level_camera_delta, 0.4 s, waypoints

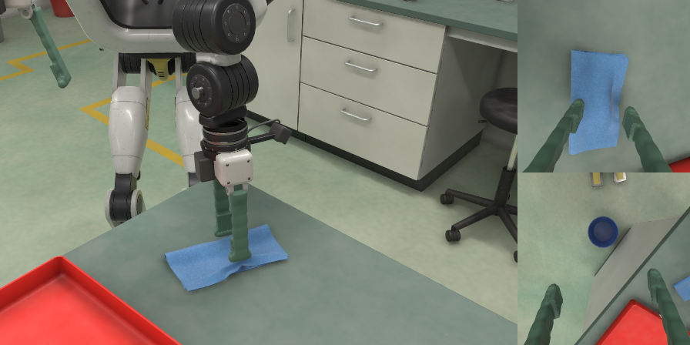R -381 344 818, 0 100 0, 100 0 4, 124. L -40 543 663, 3 100 -9, 36 -10 -93, 58. Camera 1408, 0 54 84, 100 0 0

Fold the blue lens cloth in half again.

R500500500 L495496491512553501476
